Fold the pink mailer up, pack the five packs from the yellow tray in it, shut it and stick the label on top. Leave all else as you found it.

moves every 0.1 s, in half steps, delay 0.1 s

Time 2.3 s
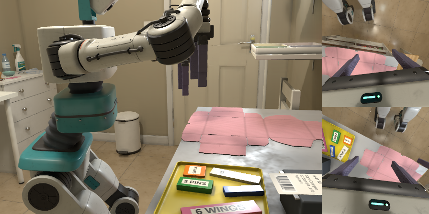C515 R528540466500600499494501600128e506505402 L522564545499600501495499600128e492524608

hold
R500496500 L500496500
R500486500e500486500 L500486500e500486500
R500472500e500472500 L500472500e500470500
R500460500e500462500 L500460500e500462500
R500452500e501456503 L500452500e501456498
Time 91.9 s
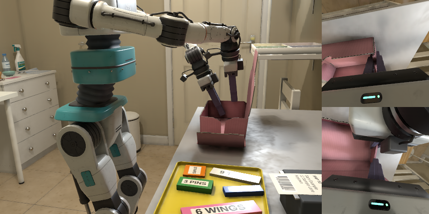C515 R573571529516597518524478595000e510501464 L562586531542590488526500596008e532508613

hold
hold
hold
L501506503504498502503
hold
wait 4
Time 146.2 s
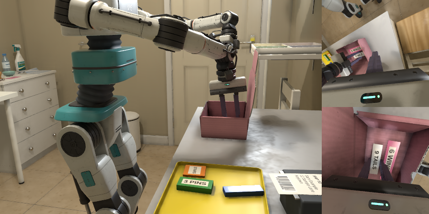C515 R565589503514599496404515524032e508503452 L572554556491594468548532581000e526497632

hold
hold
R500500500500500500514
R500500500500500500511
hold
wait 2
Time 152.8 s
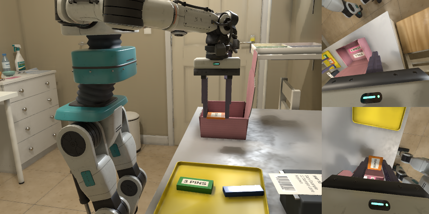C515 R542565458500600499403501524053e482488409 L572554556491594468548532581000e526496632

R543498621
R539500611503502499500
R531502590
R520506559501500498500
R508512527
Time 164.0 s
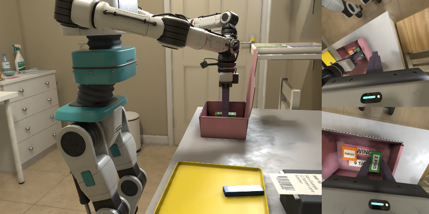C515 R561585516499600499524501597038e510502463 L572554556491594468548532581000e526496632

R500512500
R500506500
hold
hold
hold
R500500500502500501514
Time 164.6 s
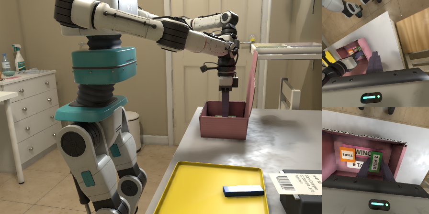C515 R561588516500600499524501597038e510504464 L572554556491594468548532581000e526496632

R500500500502500501510
R500500500500500500500
hold
hold
hold
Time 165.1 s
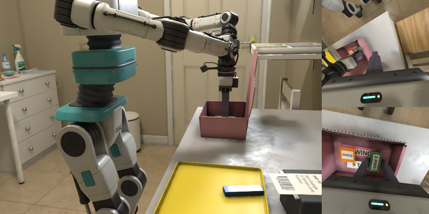C515 R561588516500600500524500597048e509504464 L572554556491594468548532581000e526496632

R500488500
R500466500e506476492
R498436495
R495406487500498500500
R487402460499496502500
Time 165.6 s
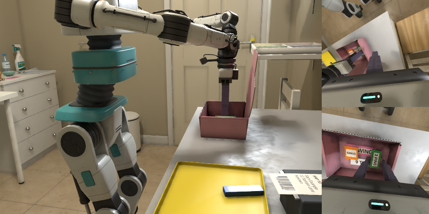C515 R561577515500600500524500597048e510499461 L572554556491594468548532581000e526496632

R473422421499494502500
R465454389499494502500e469470386
R461480374501494503500e455482382
R459496369501494503500e443492386
R457502368499494502500
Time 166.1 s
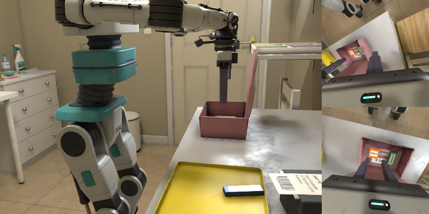C515 R552562486500600500518500598048e501490430 L572554556491594468548533581000e526496632

R460504367499494502500
R467504366499494502500
R478506364499494502500
R489508364499492502500e436492446
R496508363499492502500e446492459
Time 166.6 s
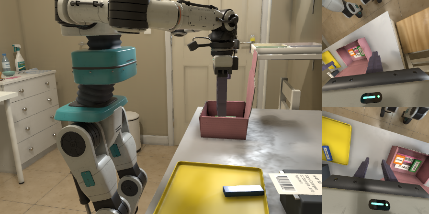C515 R544563453500600500513500599048e484490411 L572553556491594468548532581000e526496632

R499506362499492502500e451496468
R497506361497494501500e459494474
R496508363498494499500
R500506365498492499500
R502506364498492499500
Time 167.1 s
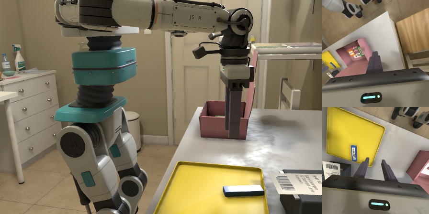C515 R543565415499600500506500600048e471488402 L572554556491594468548532581000e526497632

R501510376498492499500
R501514402498494499500
R503516438498496499500e513498506
R505516474e513500506
R502510494
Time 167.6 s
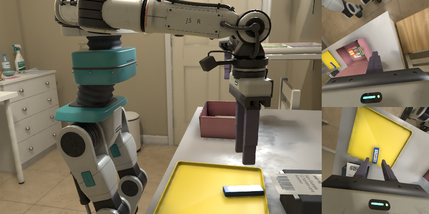C515 R544568389499600500500500600048e470489402 L572553556491594468548532581000e526496632

R501506503
hold
R500502500
hold
R499506502500500500503
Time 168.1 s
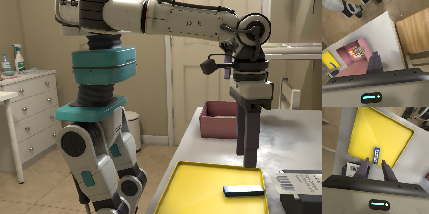C515 R544570389500600500500500600048e471490402 L572554556491594468548532581000e526496632

R499514506500498500500
R499528506
R498544504
R499556502500498500495
R501562503
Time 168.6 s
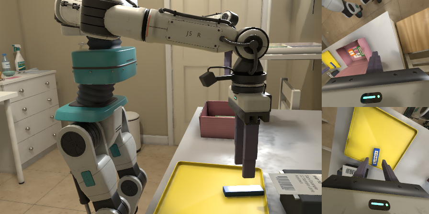C515 R543577390500600500499500600051e471493403 L572554556491594468548532581000e526496632

R501554503500500500500
R500542500500502500505
R501528498
R501520498
R500512500
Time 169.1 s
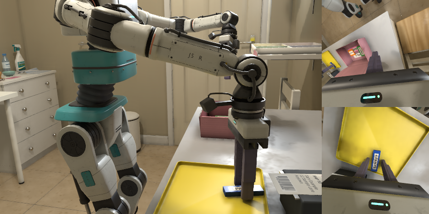C515 R544590390499600500499500600046e474499406 L572554556491594468548532581000e526496632

hold
hold
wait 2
R500502500500498500470
hold
R500502500500500500500
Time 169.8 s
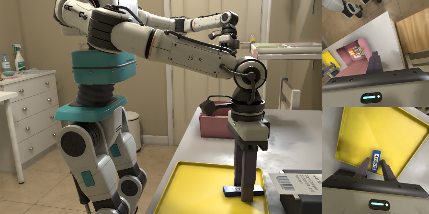C515 R544590390500600499499501600046e474499406 L572554556491594468548532581000e526496632

hold
R500502500
hold
R500494500
R500480500
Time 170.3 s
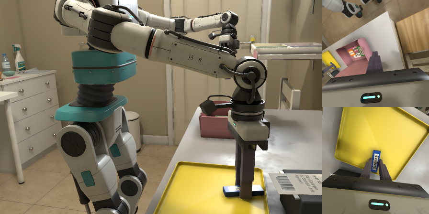C515 R544590390500600499498501600025e474499406 L572554556491594468548532581000e526496632

R499456508
R496434524500502500500e484464482
R495434557500504500500
R490452598502508501500
R490466624501510503500
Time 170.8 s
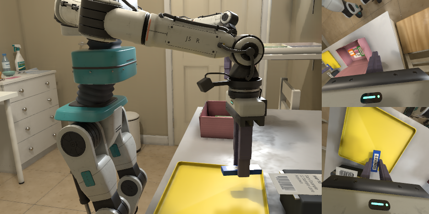C515 R543578397500600499500501600025e470493402 L572553556491594468548532581000e526496632

R492470634501510503500
R491472636502510501500e520488509
R489472635502510501500
R493474632502510501500
R498478634502510501500
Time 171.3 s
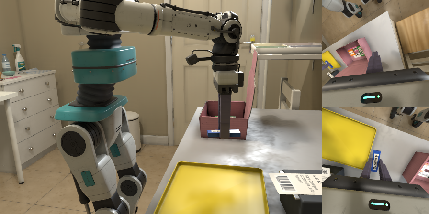C515 R540568436500600499511501599025e474490404 L572553556491594468548532581000e526496632

R510482633502508501500e564498543
R526488631502508501500e579496560
R539494630502508501500
R545498628502506501500
R545500628501506498500
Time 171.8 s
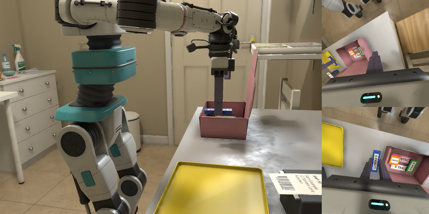C515 R545565468499600499518501598025e491490417 L572554556491594468548532581000e526496632

R547500627501506498500
R544502615501506498500e553502599
R534506593501506498500e538498584
R523508562
R511512529
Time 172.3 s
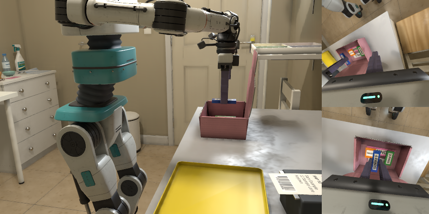C515 R557565500498600499524501597025e508492444 L572554556491594468548532581000e526496632

R503512508
hold
hold
hold
R501512498
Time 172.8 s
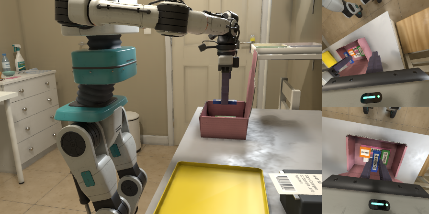C515 R558567504499600499524501597025e509493448 L572554556491594468548532581000e526496632

R502526496
R501550498
R498566499
R500566500
R502554501501500498500
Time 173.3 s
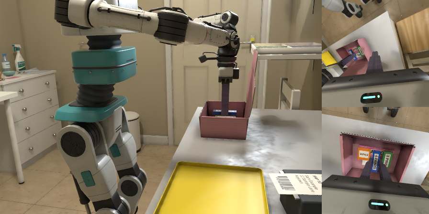C515 R558579504499600499524501597025e508498449 L572554556491594468548532581000e526496632

R500538500
R498524499
R500514500
hold
R500502500
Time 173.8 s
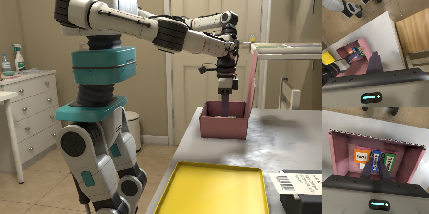C515 R558587504500600500524500597025e507504451 L572554556491594468548532581000e526496632

hold
hold
hold
R500500500500500500514 L500500500500500500540
R500500500500500500509
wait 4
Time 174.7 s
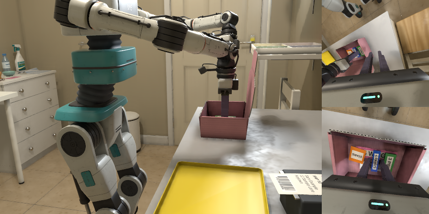C515 R558587504500600500524500597034e507504451 L572554556491594468548532581032e526496632

hold
hold
R500486500
R500462500e505476493
R499430497500496500500e506460485 L501494498501506498500
R498400495498490499500e506446481 L504484495505518493500
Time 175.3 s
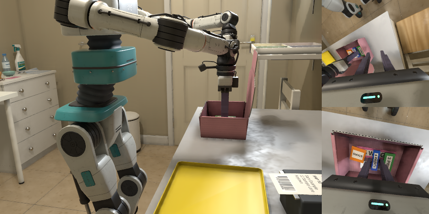C515 R558584504500600500524500597034e507501450 L572554556491594468548532581040e526496632

R496386485498476499500e504438476 L508470491508532491500
R494390469498458499500 L510456487510544487500
R494406449496446500500 L513450484512550483500
R496420435494438499500 L515448485512554481500
R495430426494434498500 L517450481512556481500
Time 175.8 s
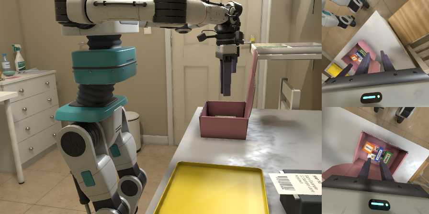C515 R557554495502600497489503599034e506484438 L575543553492598480578519559040e532490623

R494434423494432498500 L519454476512556481500
R500438424494430498500 L522462468513556480500
R511444430494426498500e472466459 L527472462513556480500
R522456435492422499500 L530482456512556481500
R534466441493420497500 L531490453512556481500
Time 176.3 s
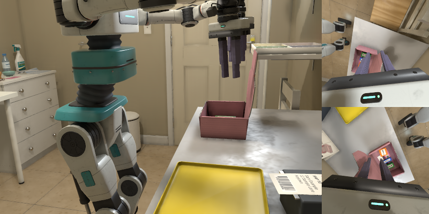C515 R557536475508600496429509570034e498476425 L581532545503600493599498511040e538483608

R542480448494428498500 L525500457512548483500
R540496458494442498500 L517512461507534488500
R531508474496462498500 L510518472503520493500e504498480
R521512487 L505516485502510496500
R511510496499496497500 L501508494501504498500
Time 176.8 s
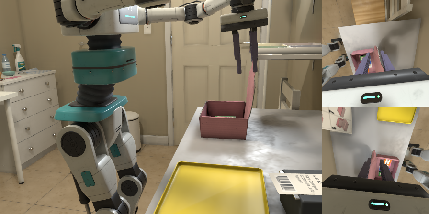C515 R566534464511599497404512525034e497476424 L586534535512599498597488477040e540482600

hold
hold
hold
R514518497499502502506 L514518497
R522538494 L522538494499500502500
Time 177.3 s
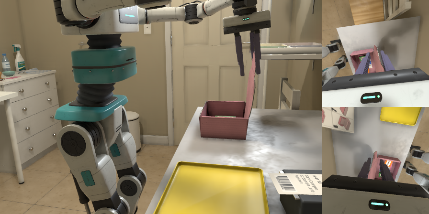C515 R568535463512599497404513524034e497476424 L586535534513599498596487475040e540482599

R507548499500500504500 L510548498500500504500
R488544503502500505500 L488544503502500505500
R478534506501500507500 L478534506502500505500
R480522502501500507500 L481522505501500507500
R488512502502500505500 L488512503
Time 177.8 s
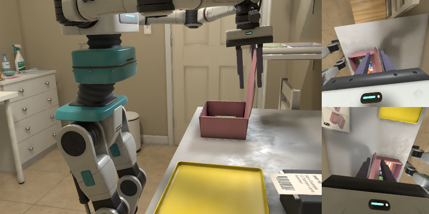C515 R568546463508600497403508524040e499482426 L586546534509600499596491475040e540487598

L496504500501500503500
hold
hold
R500500500500500500460 L500500500500500500460
hold
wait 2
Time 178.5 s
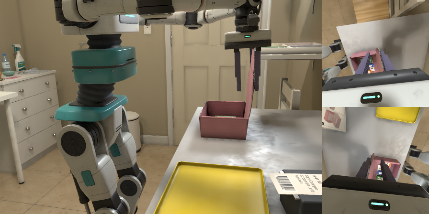C515 R566547464505600498403506524040e498482426 L585547535506600500597494475040e540488598

hold
hold
hold
hold
R500500500500502500500 L500500500500498500500
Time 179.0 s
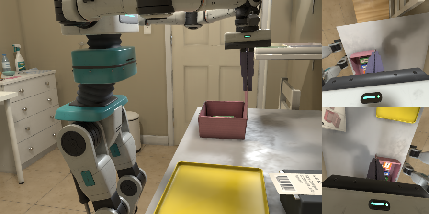C515 R566547464505600498403505524002e499482426 L584547535506600500597494475002e540488598

R495500502501518498500 L495500502499484497500
R487500505502536496500e492496488 L486500503497464497500
R480502511502558494500e489496484 L478502501495442496500
R473504517504576495500e488502482 L470502500494426498500e496506520
R471504522507586494500e489504486 L464504493493414497500e495504522
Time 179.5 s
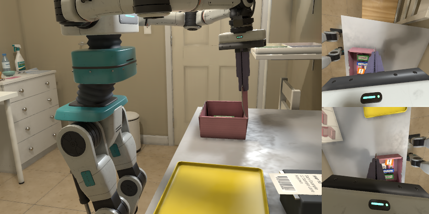C515 R563548465508600497417508555002e497482424 L581548535509600500599491508002e539489601

R470506528508592492500 L462506488489406495500
R474508535509596489500 L461508483485404494500
R478508536511594485500 L463508480483406493500
R482512536512588483500 L466510477481410489500
R485514535511580479500e497512497 L470512478480420487500
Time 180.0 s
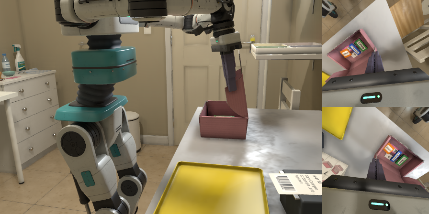C515 R556550475519598494498506600002e494485421 L570550531519598497549493587002e538494606

R481520529509562469500e492512492 L472518484477440477500
R475526522504542460500 L471524492478460466500
R470536513497520453500 L469534502482480457500
R466546507487504449500 L470544509486496448500
R471548502484498447500 L474546510489502445500e476548525
